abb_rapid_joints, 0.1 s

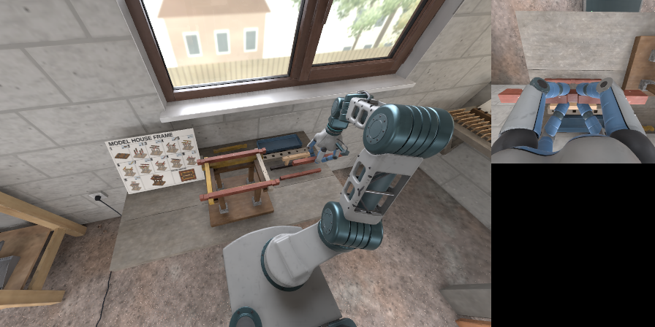R joints 81 -57 14 108 0 59 -70, 412 -314 235, 0 0 -100, 71 71 0, 26, tips 0 -21 156, 21 0 156, 0 24 157, -24 0 157. Torso joints 576. Base. Head -14 52. Camera 13 144 821, 60 -15 -78, -25 -97 0
MoveAbsJ [81.3,-56.9,13.5,107.7,0.3,58.9,-69.6], vmax, fine, tool0;
g_MoveTo 26.4;
Set_thumb [0.0,-21.5,156.4];
Set_index [21.1,0.0,156.4];
Set_middle [0.0,23.9,156.6];
Set_ring [-23.7,0.0,156.6];
Set_torso [575.8];
Set_base [0.0,0.0,0.0];
Set_head [-14.4,51.7];

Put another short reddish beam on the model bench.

MoveAbsJ [81.9,-57.4,16.7,111.0,-0.1,52.0,-68.7], vmax, fine, tool0;
g_MoveTo 11.6;
Set_thumb [1.0,-15.5,153.5];
Set_index [10.1,-2.0,151.4];
Set_middle [3.0,14.4,152.7];
Set_ring [-14.8,-2.0,152.6];
Set_base [0.1,0.0,0.0];
Set_head [-14.5,51.6];
